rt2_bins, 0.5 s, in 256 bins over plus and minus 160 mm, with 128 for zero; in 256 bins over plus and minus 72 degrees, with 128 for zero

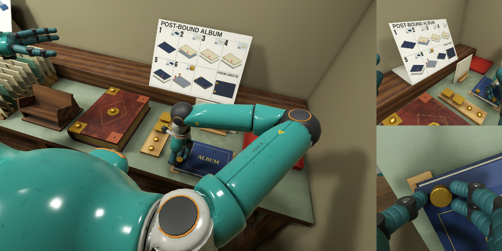R 355 -137 42, 0 0 -100, 95 -30 0, 25, tips 0 -22 145, 12 20 146, -12 21 146. L 402 303 384, 63 -77 -7, -77 -63 3, 126, tips 0 75 145, 12 -74 147, -12 -74 147. Base. Camera -59 -245 676, 68 14 -72, 28 -96 7

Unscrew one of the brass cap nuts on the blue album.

0 129 129 128 128 127 22 199 128 128 128 128 129 128 128 128 128 128 128 128 128 128 128 0 128 128 128 128 128 128 128 128 128 128 128 128
